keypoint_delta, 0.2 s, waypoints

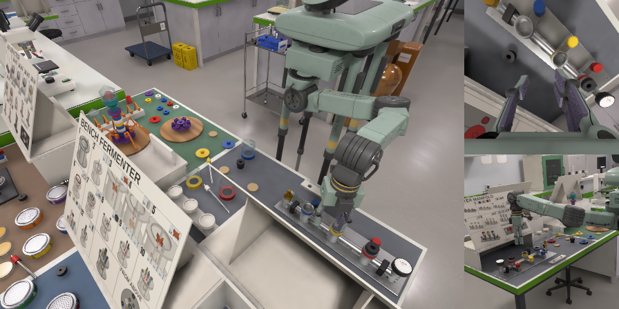R 253 598 398, 0 100 -1, 99 0 -11, 48. Base. Camera 729, -1 66 75, 100 2 0

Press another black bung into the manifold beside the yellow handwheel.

R457518518499499506498500498
